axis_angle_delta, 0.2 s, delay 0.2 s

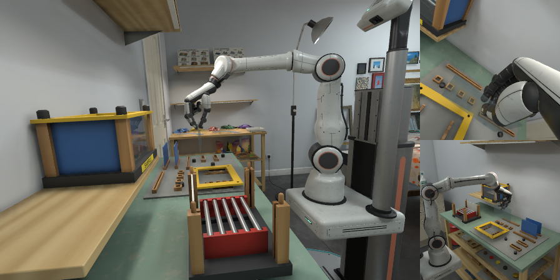R 585 -137 243, 2 -1 -100, 100 2 2, 0, tips 21 55 175, 33 76 177, 8 74 177, -15 61 79, -31 60 72. Base. Camera 599 813 342, -7 -98 -18, -100 8 -5

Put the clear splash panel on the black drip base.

position: -2.6 7.5 2.8; rotation: 0.27 -0.38 0.88 1.9; thumb: 0.1 1.6 -0.6; index: -0.1 -0.7 -0.3; middle: 0.0 -0.8 -0.4; ring: 0.0 0.1 0.0; little: 0.1 0.0 0.0
base: 0.0 0.0 0.0
